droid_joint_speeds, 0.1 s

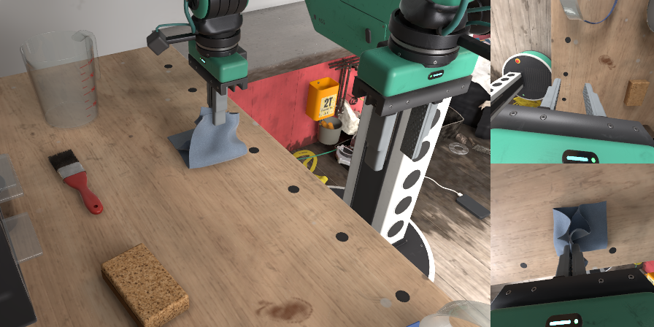R joints 93 6 -91 96 93 -89 -89, 493 102 76, 0 0 -100, -2 -100 0, 3. L joints -18 111 30 115 112 -90 -61, 455 431 205, -1 0 -100, 100 -9 -1, 40. Torso joints 589. Camera 830 706 523, -43 -65 -62, -85 52 4

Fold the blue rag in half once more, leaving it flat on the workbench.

[0.05, -0.19, 0.06, -0.27, 0.05, -0.07, -0.08, 1.00, 0.00, 0.00, 0.00, 0.00, 0.00, 0.00, 0.00, 0.64, 0.000]
